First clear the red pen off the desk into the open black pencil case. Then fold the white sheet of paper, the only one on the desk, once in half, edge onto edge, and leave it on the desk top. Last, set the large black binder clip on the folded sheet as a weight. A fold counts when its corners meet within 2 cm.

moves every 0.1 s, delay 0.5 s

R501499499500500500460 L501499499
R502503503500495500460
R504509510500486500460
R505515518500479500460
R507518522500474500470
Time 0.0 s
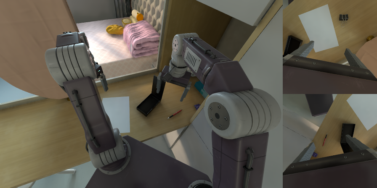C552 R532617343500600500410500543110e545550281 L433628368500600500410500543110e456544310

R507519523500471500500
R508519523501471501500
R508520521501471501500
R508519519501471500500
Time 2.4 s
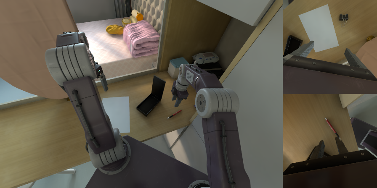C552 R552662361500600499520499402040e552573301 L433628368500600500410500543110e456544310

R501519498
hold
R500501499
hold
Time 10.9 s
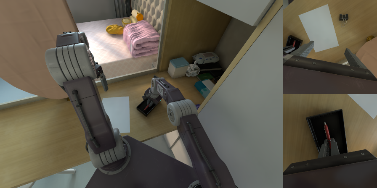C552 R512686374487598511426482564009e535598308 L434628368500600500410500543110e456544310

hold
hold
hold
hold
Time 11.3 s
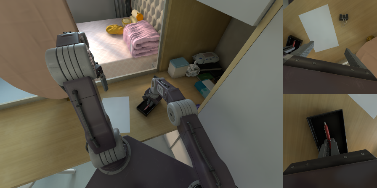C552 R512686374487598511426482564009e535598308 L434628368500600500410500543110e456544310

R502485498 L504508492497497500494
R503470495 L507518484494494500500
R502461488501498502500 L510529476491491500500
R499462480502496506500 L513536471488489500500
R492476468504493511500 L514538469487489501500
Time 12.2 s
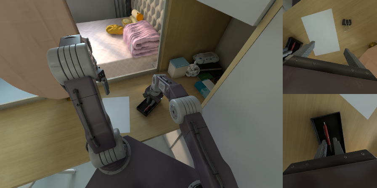C552 R512675371484598512425480563024e537582304 L437638361501599490406504534104e456546313

R488502457506490516500 L511531475489491503500
R488501460505489519500 L511529477490491502500
R486501457507488520500 L513530475490491503500
R484501453510489519500 L513533473489490504500
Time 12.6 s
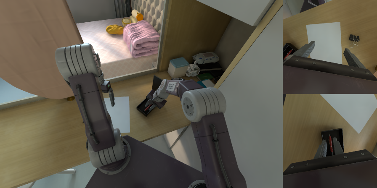C552 R507671357466593517423462552024e540568297 L442652350502597474402507519104e456549318

R486500458510491516500 L511529475490492503500
R490499468508494512500 L508521482493494502500
R494500481505496507500 L505511490496496501500
R498500492
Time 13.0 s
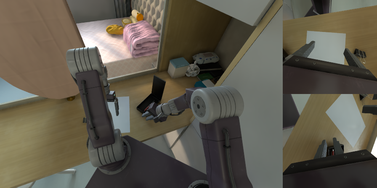C552 R502672339445581520428441536024e544562294 L446665340503591459400505504104e455556327

hold
L500499499
hold
hold
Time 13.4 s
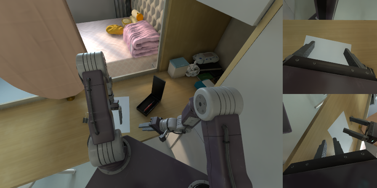C552 R496672323426564522439423519024e548566297 L451677331505584447400501492104e455565335

hold
L501499498
L501498498
hold
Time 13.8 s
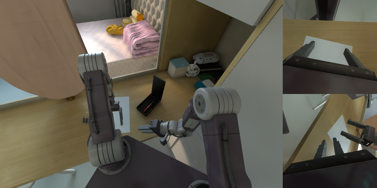C552 R496672321424562521440421517024e548567298 L451679330505584446400500491104e455566336

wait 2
L500509501
L500518502
L500521502
L500518502
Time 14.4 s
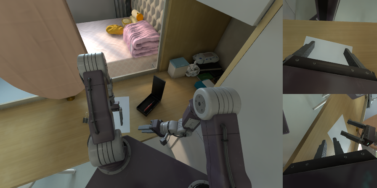C552 R496673321424562521440421517024e548567298 L451678330505584446400500491104e455566336

L500511501501501501500
hold
L500499499501500500500
L500499499
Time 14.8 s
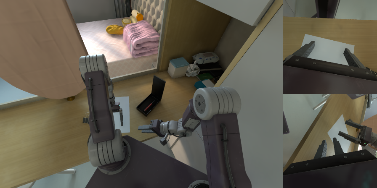C552 R496673321424562521440421517024e548567298 L451684331505584445400500491104e454571339

hold
hold
L501500499
L501501499
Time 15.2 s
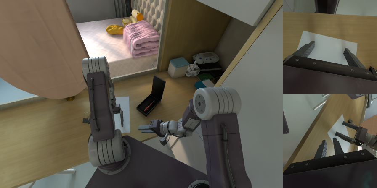C552 R496673321424562521440421517024e548567298 L451687331504584446400500491104e454573340

L500502499
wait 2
L502502498500499500500
L511502495500495500500
L521501491500491500500
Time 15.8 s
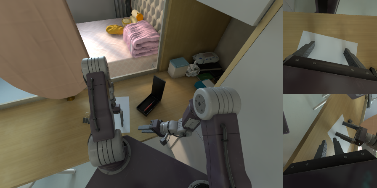C552 R496673321424562521440421517024e548567298 L451688331505584446400500491104e454573341

L527501489501488500500
L530501487500486500500
L531501487500485500500
L531501489500484500500
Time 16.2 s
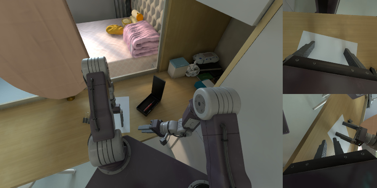C552 R496673322424562521440421517024e548568298 L451688331506584446401500490104e454573341

L529501490500484500500
L528501491500483500500
L526501492500483500500
L523501493500483500500
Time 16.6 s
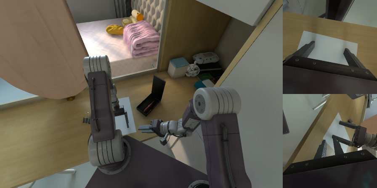C552 R496673322424562521440421517024e548567298 L464688326516584448404500470104e457571340

L520501494500484500500
L517501496500484500500
L513501498500484500500
L510501499500483500500
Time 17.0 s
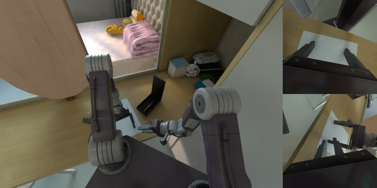C552 R496673322424562521440421517024e548567298 L474688324526584453412500452104e459569339

L507501500500483500500
L504501501500483500500
L501501503500484500500
L499501504500484500500
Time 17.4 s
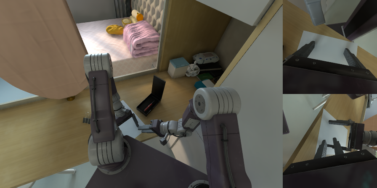C552 R496673322424562521440421517024e548567298 L481688322536584460425500433104e459568338

L496501505500483500500
L494501505500483500500
L492501506500484500500
L492501506500486501500
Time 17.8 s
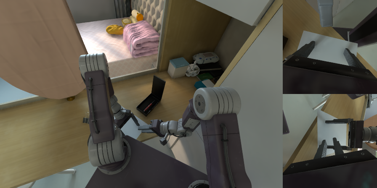C552 R496672322424562521440421517024e548567298 L483688323545584470445500416104e454567337

L495501504500491501500
hold
hold
hold
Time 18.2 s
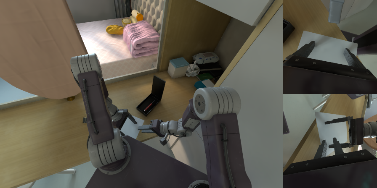C552 R496672322424562521440421517024e548567298 L482688325551584480463500407104e449567335

L500501499500500501496
L500502499
hold
L500502499500500500496
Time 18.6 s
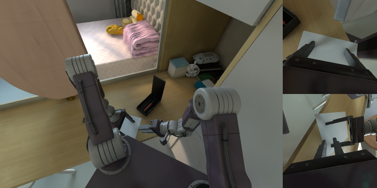C552 R496672322424562521440421517024e548567298 L480688326552584485473500404104e445567334

hold
L500502500
hold
hold
hold
